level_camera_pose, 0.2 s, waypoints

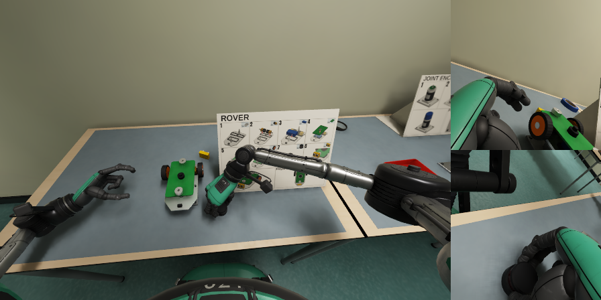R -13 520 211, -1 100 0, -78 -1 -62, 35, tips 15 22 124, 24 72 125, 6 72 125, -10 40 65, -22 39 58. L -321 436 259, 95 26 16, 9 26 -96, 71, tips 15 -4 124, 23 -89 125, 7 -90 125, -10 -40 66, -21 -39 60. Base. Head -2 42. Camera 1344, 0 73 68, 100 0 0
R497630303499600500422499438035t500500500i500500500m500500500r500500500l500500500 L420609315595526516509526404071t500500500i500500500m500500500r500500500l500500500 B500500500 E500500

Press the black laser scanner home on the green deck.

R497628303499600500421499438020t501507498i500496500m500496500r500500499 L420609315595526515508527404071i501500500r500501499l500500499 E501499
